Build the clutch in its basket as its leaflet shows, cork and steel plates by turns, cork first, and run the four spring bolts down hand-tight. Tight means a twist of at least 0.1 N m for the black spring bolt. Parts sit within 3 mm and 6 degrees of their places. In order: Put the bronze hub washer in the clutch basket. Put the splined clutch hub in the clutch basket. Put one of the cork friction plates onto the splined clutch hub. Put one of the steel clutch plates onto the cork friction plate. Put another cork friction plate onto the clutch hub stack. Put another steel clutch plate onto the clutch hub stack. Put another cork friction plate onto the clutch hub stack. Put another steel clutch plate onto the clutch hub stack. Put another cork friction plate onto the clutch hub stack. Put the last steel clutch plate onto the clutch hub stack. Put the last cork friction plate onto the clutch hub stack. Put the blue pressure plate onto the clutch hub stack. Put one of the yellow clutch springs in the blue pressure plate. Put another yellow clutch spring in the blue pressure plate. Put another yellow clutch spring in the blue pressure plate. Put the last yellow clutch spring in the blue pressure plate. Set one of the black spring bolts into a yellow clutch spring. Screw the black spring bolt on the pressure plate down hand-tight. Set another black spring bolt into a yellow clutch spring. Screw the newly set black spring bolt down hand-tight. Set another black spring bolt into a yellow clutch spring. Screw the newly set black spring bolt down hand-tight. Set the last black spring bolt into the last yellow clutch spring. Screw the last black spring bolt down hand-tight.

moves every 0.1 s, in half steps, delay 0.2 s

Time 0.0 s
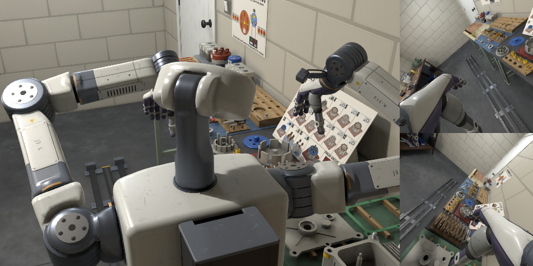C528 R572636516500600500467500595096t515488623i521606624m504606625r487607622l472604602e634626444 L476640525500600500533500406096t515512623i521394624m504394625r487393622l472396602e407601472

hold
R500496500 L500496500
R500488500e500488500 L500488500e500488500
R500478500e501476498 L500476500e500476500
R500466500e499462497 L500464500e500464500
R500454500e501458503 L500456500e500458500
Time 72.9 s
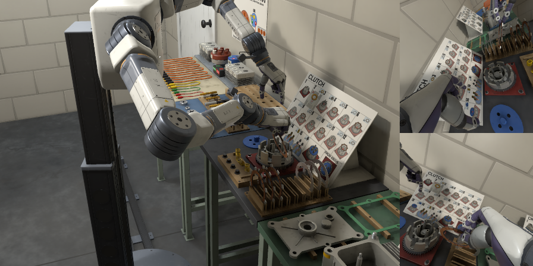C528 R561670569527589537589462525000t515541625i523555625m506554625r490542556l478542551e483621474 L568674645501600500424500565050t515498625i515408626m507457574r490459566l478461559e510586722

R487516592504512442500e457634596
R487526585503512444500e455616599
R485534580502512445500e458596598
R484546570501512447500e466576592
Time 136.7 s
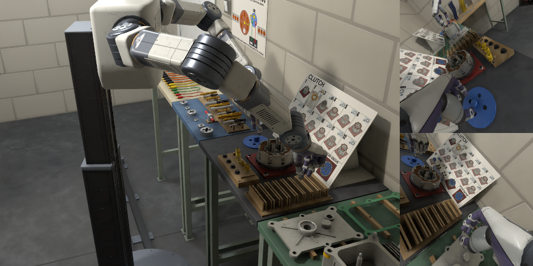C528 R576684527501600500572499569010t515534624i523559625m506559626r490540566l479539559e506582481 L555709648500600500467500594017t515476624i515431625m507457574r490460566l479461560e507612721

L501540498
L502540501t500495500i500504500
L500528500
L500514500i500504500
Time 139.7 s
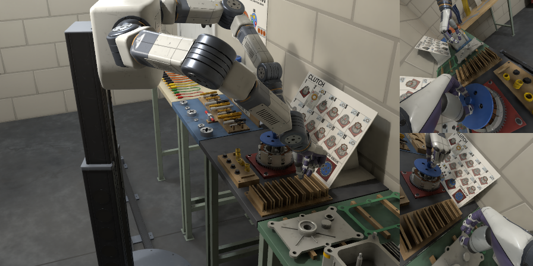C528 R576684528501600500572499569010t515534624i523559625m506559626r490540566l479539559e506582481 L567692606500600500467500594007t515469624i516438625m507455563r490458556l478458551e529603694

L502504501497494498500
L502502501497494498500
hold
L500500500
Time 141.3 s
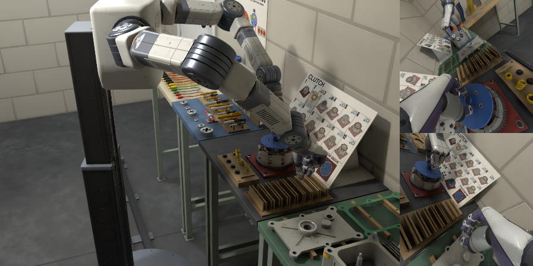C528 R576685527501600500572499569010t515534624i523559625m506559626r490540566l479539559e506582481 L568695606500600498463501593007t515469624i516438625m507455563r490458556l478458551e529605694

hold
hold
L500506500
L500512500
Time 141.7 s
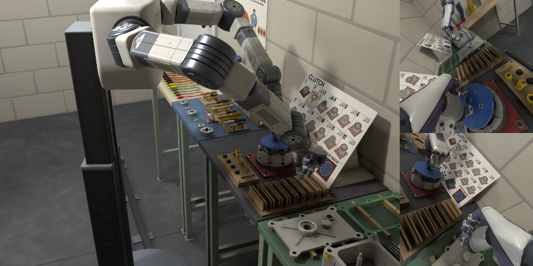C528 R576685527501600500572499569010t515534624i523559625m506559626r490540566l479539559e506582481 L568695606500600498463502593007t516469624i516438625m507455563r490457556l478458551e529605694

L500522500
L500526500
L498528499502498501500
L500520500
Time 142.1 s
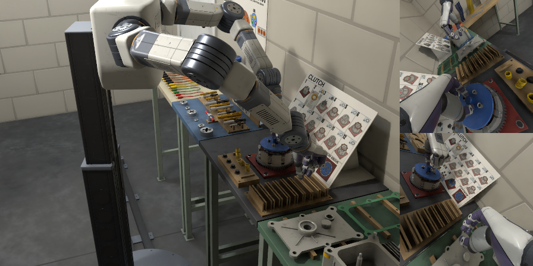C528 R576685527501600500572499569010t515534624i523559625m506559626r490540566l479539559e506582481 L568698606500600498463502593007t516469624i516438625m507455563r490457556l478458551e529607693

L500512500501500498500
hold
Lt501484495i502515495
hold
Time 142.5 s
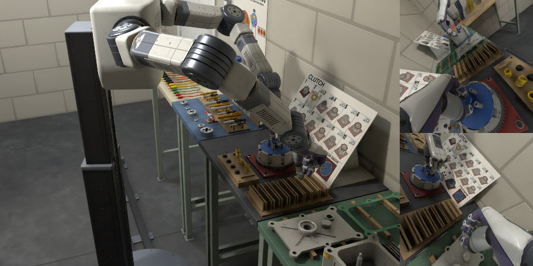C528 R576685527501600500572499569010t515534624i523559625m506559626r490540566l479539559e506582481 L568701606501600499462501593005t516467624i516440625m507455563r490457555l478458551e529609692

hold
Lt501492498i501509498
L500502500500502500500t500499500i500501500
L500498500t500502500i500499500
L497490501500498500500t500503499i500497499e502488501
L492470502500494500500t500505499i500495499m500500502r500501502l500501501e501474510
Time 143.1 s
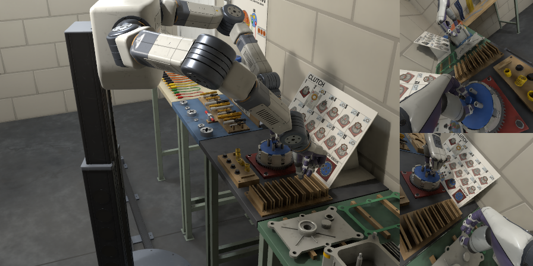C528 R576685527501600500572499569010t515534624i523559625m506559626r490540566l479539559e506582481 L568701606501600499463501593007t515469624i516438626m507455563r490457555l478458551e529609692

L484454504500488500500t500501500i499499500m500501505r500502504l500502504e497468521
L463458508501480503500t500501500i499499500
L444470511501470503500t500500501m500501505r500500504l501501504
L434486514502464501500m500500502r500500504l501501504
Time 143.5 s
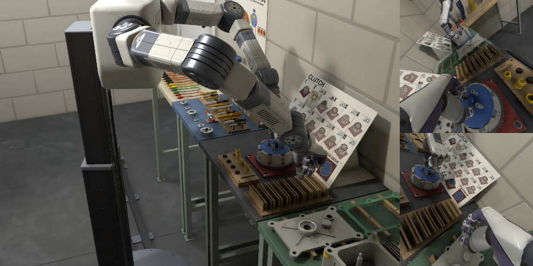C528 R576685527500600500572499569010t515534624i523559625m506559626r490540566l479539559e506582481 L566696607501600499459501591013t515473624i516434625m507456565r490458557l478459553e529606694

L432496516501460498500m499500502
L432506516500458500500m499500502
L434514514500458500500r500500502l500500502
L435522512500460500500m500500502r500500502e464558514
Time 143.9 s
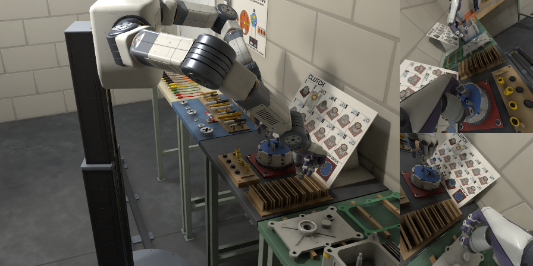C528 R576684527501600500572499569010t515534624i523559625m506559626r490540566l479539559e506582481 L554692609500600500440500580013t515473625i515434625m507457569r490459562l479461558e522613704

L437530512500460500500m500500502
L442538512502460501500m500500502r500501501
L450546510502464501500m500500502r500501501
L464548506500476500500m500499502
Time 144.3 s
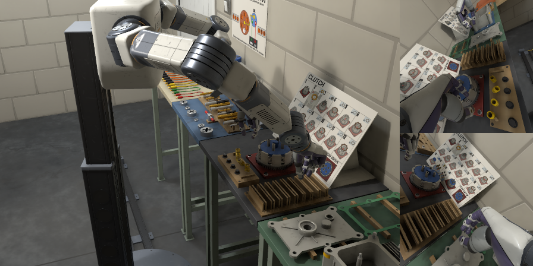C528 R576685527501600500572499569010t515534624i523559625m506559626r490540566l479539559e506582481 L541696612500600500420500560013t515473625i515433625m506457572r490459564l479461560e513625707

L479546504500488500500r500501501
L492528502
hold
L498502499
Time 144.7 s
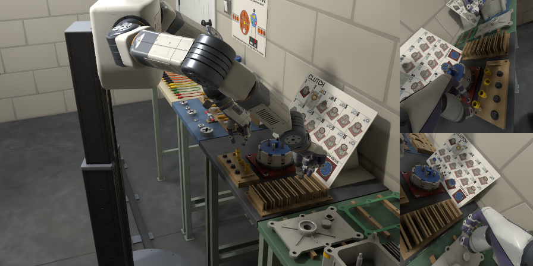C528 R576684527501600500572499569010t515534624i523559625m506559626r490540566l479539559e506582481 L534705614500600500410500545013t515473625i515433625m506457574r490460565l479461560e508635706

hold
hold
L500514500
L501528498500498500500t500494500i500504500e501510491
L501534498e500512488
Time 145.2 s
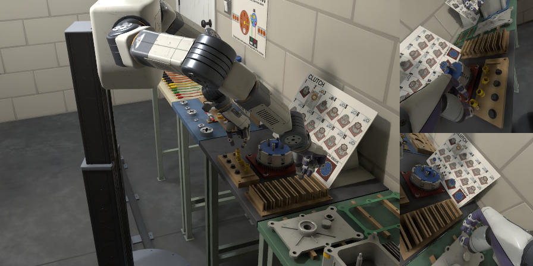C528 R576685527501600500572499569010t515534624i523559625m506559626r490540566l479539559e506582481 L533707614500600500410500544013t515473625i515433625m506456574r490460566l479461560e507636706

L501528498t500494500i500505500
L500518500t500495500i501505500
Lt500497500i501505500
Lt501495498i501504498
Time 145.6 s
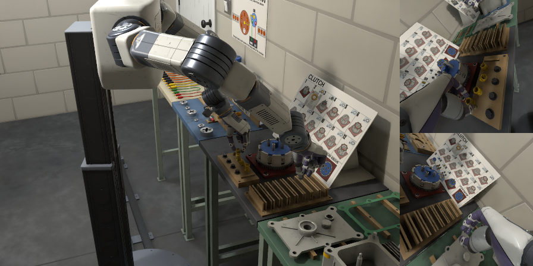C528 R576685527501600500572499569010t515534624i523559625m506559626r490540566l479539559e506582481 L533712614500600500410500544006t515468625i515437625m506456574r490460566l479461560e507638704

Lt502490496i501509496m500500497r500499498l500500498
Lt502485495i502514495r500500497l501500497
L500494500i502512496m500500497
L502478501m500500497r500500497l501499497
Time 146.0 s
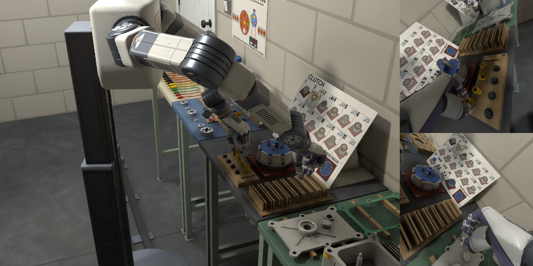C528 R576684527501600500572499569010t515534624i523559625m506559626r490540566l479539559e506582481 L533713613500600500410500544004t515467624i516439625m506456574r490460566l479461559e507638704

L510454499i502512496m500500497r500500497
L524430498t502487496m500500497l500500498
L545418499i501513496m500500497r500500497l500500498e532450505
L568418499e539442500
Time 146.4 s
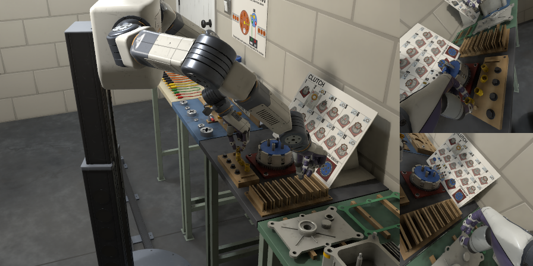C528 R576685527501600500572499569010t515534624i523559625m506559626r490540566l479539559e506582481 L534709613500600500410500544003t515466624i516439625m506456569r490460562l479460556e507637705

L585428497m500500497r500499497l500499498e540444496
L593442497e536452491
L600456497m500500497r500499498l500499498
L604474497
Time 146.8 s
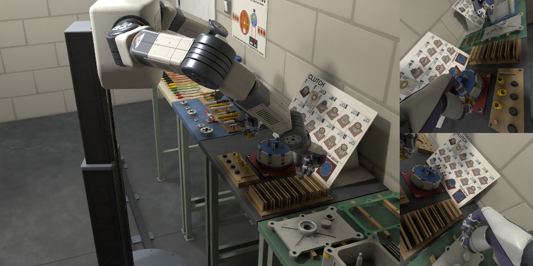C528 R576684527501600500572499569010t515534624i523559625m506559626r490540566l479539559e506582481 L546693613500600500410500544003t515466624i515439625m506456566r490460559l479460553e514627705

L593498497
L566524499m500499499r500499499l500499499
L538530499
L514520499501500498500
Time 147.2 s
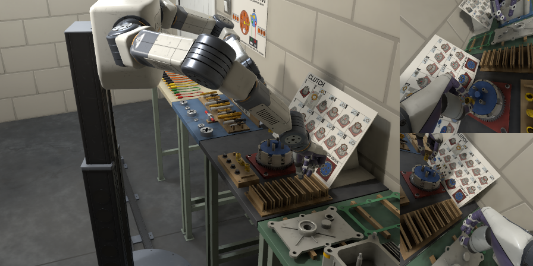C528 R576685527501600500572499569010t515534624i523559625m506559626r490540566l479539559e506582481 L565688612500600500410499544003t515466624i515439625m507456564r490459557l478459552e520621702

Lr499498499
hold
hold
L499500502498500499500
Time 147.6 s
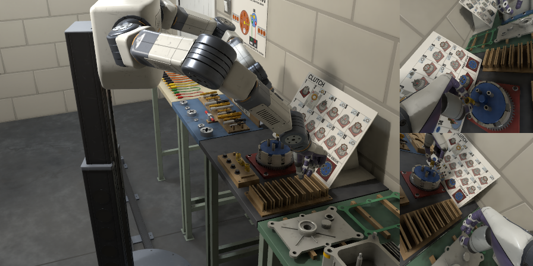C528 R576685527501600500572499569010t515534624i523559625m506559626r490540566l479539559e506582481 L570692612500600501410500544004t515466624i515439625m507455563r490458556l478458551e520623699

L499502502497500501500
L500504500497500501500
L498506499497500501500
L498512499497500501500e499500502
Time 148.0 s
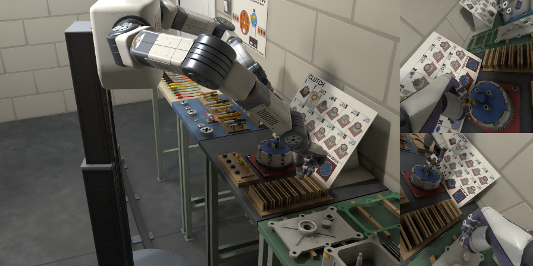C528 R576685527501600500572499569010t515534624i523559625m506559626r490540566l479539559e506582481 L570692612500600500410500544004t515466624i515439625m507455563r489457556l478458551e520623700

L499520502497500501500
L500526500
L498528499
L500526500
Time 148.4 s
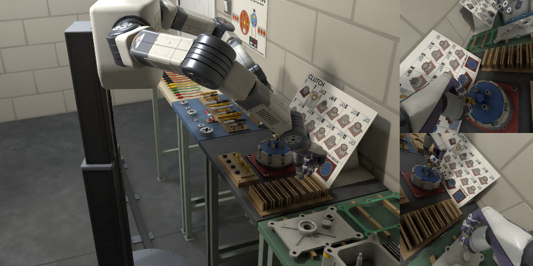C528 R576684527501600500572499569010t515534624i523559625m506559626r490540566l479539559e506582481 L570694612500600498410501544004t515466624i515439625m507455563r489457556l478458551e520623700

L500520500
L500512500
hold
hold
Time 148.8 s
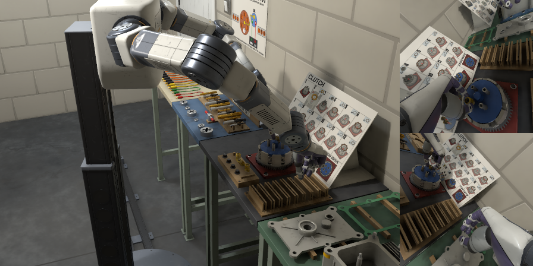C528 R576685527501600500572499569010t515534624i523559625m506559626r490540566l479539559e506582481 L570699612499600498410501544004t515466624i515439625m507455563r489457556l478458551e519626699

hold
Lt501493498i501507498
L500498500500502500500t499500500i500501500
L500496500t500502500i500498500
L499490502500498500500t500504500i500496500
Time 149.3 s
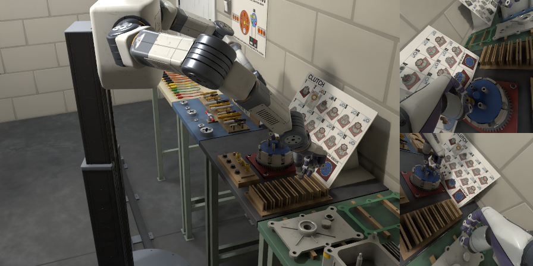C528 R576685527501600500572499569010t515534624i523559625m506559626r490540566l479539559e506582481 L570700612500600498410501544004t515466624i515439625m507455563r489457556l478458551e519626698

L496474500500496500500
L488458497500490500500t500499500i499500500
L467458492502474501500t500503500i500499500m500502503r500502504l500501503e503498499
L448470490502458501500i500499500m500501503e499516486
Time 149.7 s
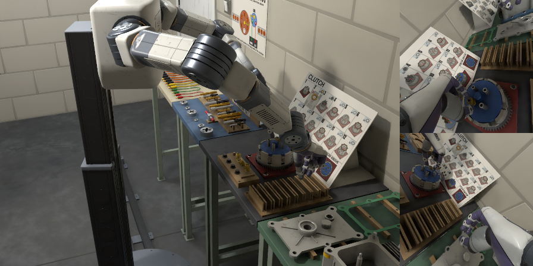C528 R576685527501600500572499569010t515534624i523559625m506559626r490540566l479539559e506582481 L569696612500600498410501543010t515470624i515435625m507455563r489457556l478458551e519626699

L432488485502444501500t500504500m500501508r500502507l501502506e497538470
L426502484502438501500i500499500m500499505r500500504l501501503e494552455
L426514484502436501500m500500503r500500504l500500503e493560442
L426522484503434499500m500500502l500500502e489564433
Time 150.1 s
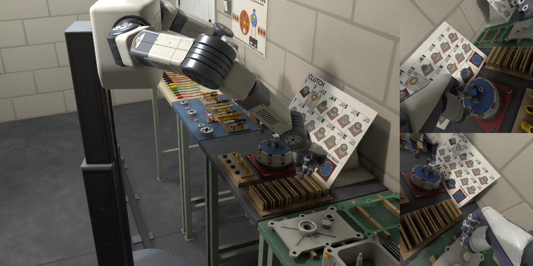C528 R576685527501600500572499569010t515534624i523559625m506559626r490540566l479539559e506582481 L559692610500600498401500514012t515472624i515434625m507456568r490459561l478460555e519628697

L428528485504434500500r500500502
L429534483503434502500m500500502r500500502
L436542485502438501500m499500502l501500501
L443548487502444501500m499500502r500501501
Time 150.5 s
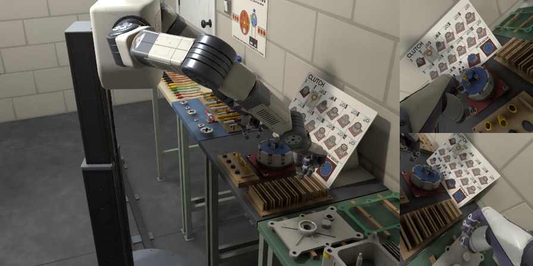C528 R576685527501600500572499569010t515534624i523559625m506559626r490540566l479539559e506582481 L544696608500600499405500470013t515473624i515433625m507456571r490459564l478460558e516640686

L457548491502462501500m500500502e469542454
L473540495502480501500m500500502r500501501l500501501e481524473
L487526499
hold
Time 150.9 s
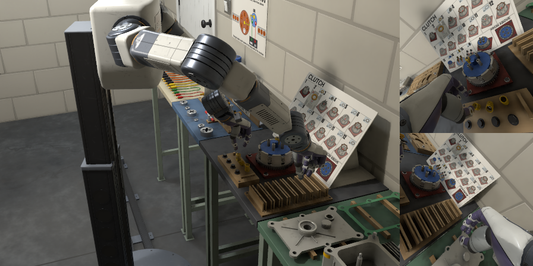C528 R576684527501600500572499569010t515534624i523559625m506559626r490540566l479539559e506582481 L535703605500600500418500442013t515473624i515433625m506457573r490460566l479460559e509652674

L499502497500500500500
L501500498
hold
hold
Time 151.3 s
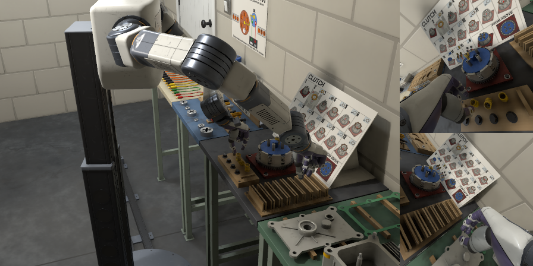C528 R576685527501600500572499569010t515534624i523559625m506559626r490540566l479539559e506582481 L533707605500600500420500440013t515473624i515433625m506457574r490460566l478461560e508654672

L501514498
L500528496t500495500i500505500
L500534496
L499528497t500495500i500505500
L498518499t500496500i500505500
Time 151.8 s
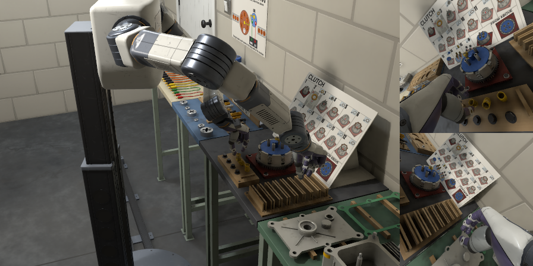C528 R576685527501600500572499569010t515534624i523559625m506559626r490540566l479539559e506582481 L533709605500600500420500440012t515472624i515434626m506457574r490460566l478461560e507654672

Lt500496500
Lt500499499i500502499
Lt500495498i501507497m500500499r500500499l501500499
Lt501491497i502511496m500500497r500500497l501500497
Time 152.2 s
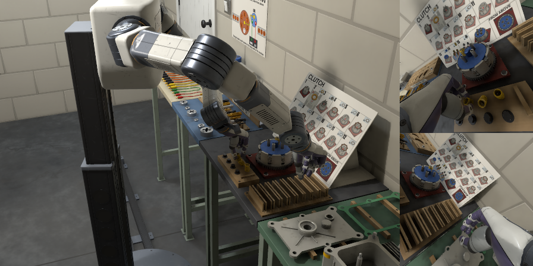C528 R576685527501600500572499569010t515534624i523559625m506559626r490540566l479539559e506582481 L533713604500600500420500440005t515467625i515438626m506457574r490460566l478461560e506655671

L500492500t501487496i502513496
L502478501m500500497r500500497
L508458502500496500500m500500497r500500497l501499497e513488501
L519442504500488500500t500496499i501504499m500500497e519484495
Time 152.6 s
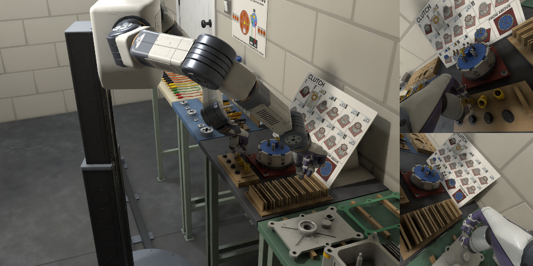C528 R576685527501600500572499569010t515534624i523559625m506559626r490540566l479539559e506582481 L533713604500600500420500440002t516466624i516441625m506456572r490460564l479461557e506655671

L533432503500478500500t500495499i501505499m500500497r500500497e551454488
L548432505500470500500t499502502i499497502m500500505r500500505l500501505e582416484
L562438509500464500500i499498502e587400482
L572444512502462501500t499500502i499500502e571410482
